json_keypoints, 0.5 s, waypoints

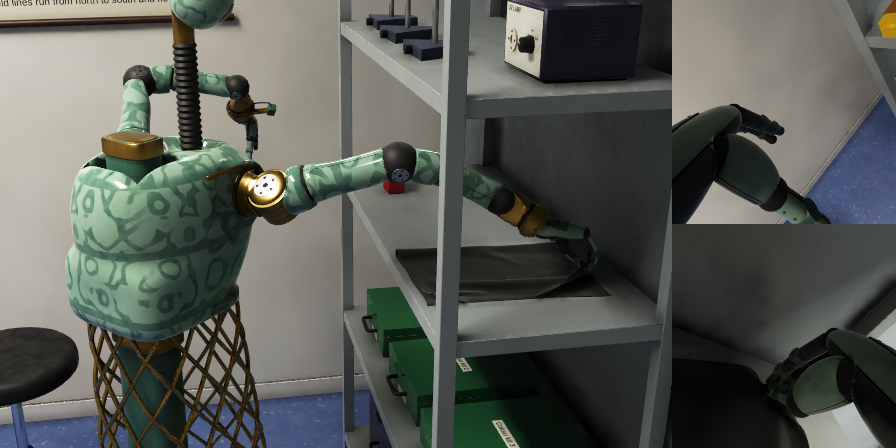R 402 -648 40, 22 -34 -92, 18 -91 38, 0, tips 13 40 102, 19 46 105, 5 45 105. L 458 210 117, 0 0 -100, -82 -57 0, 81, tips 13 10 103, 18 -89 104, 3 -89 105. Camera -1054 -1148 665, 76 55 -34, 59 -81 -1
{"right": {"points": [375.0, -607.7, 149.8, 400.1, -638.9, 36.2, 403.7, -657.1, 43.8], "thumb": [13.2, 39.5, 101.7], "index": [19.1, 46.1, 105.0], "middle": [5.5, 45.1, 104.5]}, "left": {"points": [458.0, 209.9, 237.5, 417.2, 181.2, 117.3, 499.7, 238.6, 117.6], "thumb": [12.7, 10.3, 103.3], "index": [17.8, -89.0, 104.3], "middle": [3.5, -89.5, 105.3]}}

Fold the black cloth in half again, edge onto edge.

{"right": {"points": [374.6, -607.3, 144.9, 399.7, -638.5, 31.3, 403.3, -656.6, 38.9], "thumb": [14.2, 40.5, 100.7], "index": [17.0, 44.1, 103.0], "middle": [3.5, 48.1, 103.5]}, "left": {"points": [457.8, 210.1, 237.6, 416.9, 181.3, 117.5, 499.5, 238.8, 117.7]}}
